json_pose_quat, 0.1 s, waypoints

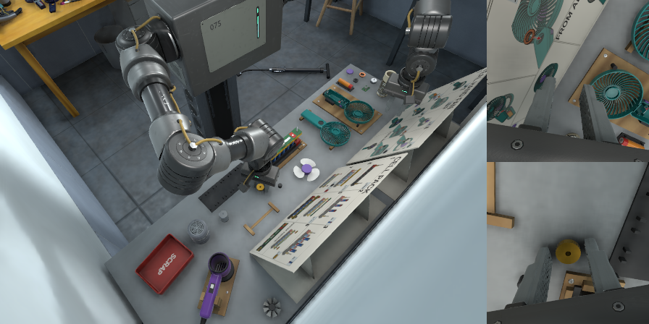R 413 -137 16, 0 0 -100, -85 -53 0, 36. L 513 339 141, 0 0 -100, -92 -39 0, 28. Base. Camera 783 -410 924, -45 27 -85, 59 80 -6
{"right": {"position": [0.413, -0.137, 0.016], "rotation": [0.001, 0.874, -0.485, -0.002], "gripper": 0.036}, "left": {"position": [0.513, 0.339, 0.141], "rotation": [0.001, 0.833, -0.553, 0.002], "gripper": 0.028}, "base": [0.000, 0.000, 0.000]}

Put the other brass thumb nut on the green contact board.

{"right": {"rotation": [-0.001, 0.874, -0.486, -0.002], "gripper": 0.000}, "left": {"rotation": [0.001, 0.832, -0.555, 0.004]}, "base": [0.001, 0.000, 0.000]}
